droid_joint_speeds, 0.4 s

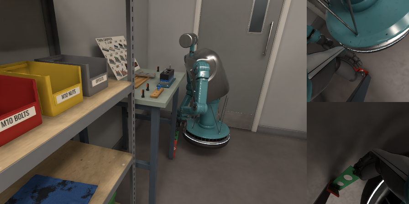R joints 14 3 -35 53 10 -25 134, 297 -45 168, 27 77 -58, -17 -55 -82, 0, tips 15 43 123, 23 48 125, 6 49 125. L joints 32 31 -78 98 13 -64 -35, 263 146 276, 17 49 -85, 29 80 52, 20, tips 15 -30 124, 24 -65 125, 6 -64 125. Torso joints 5. Base. Camera 628 1709 1210, -4 -93 -37, -100 3 3

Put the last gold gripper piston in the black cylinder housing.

[0.00, -0.01, 0.01, 0.00, -0.01, -0.01, 0.00, 1.00, 0.000, 0.000, 0.000, 0.000, 0.000, 0.000, 0.000, 0.000, 0.000, 0.00, 0.00, 0.00, 0.00, 0.00, 0.00, 0.00, 0.79, 0.000, 0.000, 0.000, 0.000, 0.000, 0.000, 0.000, 0.000, 0.000, 0.000, 0.000, 0.000, 0.000]
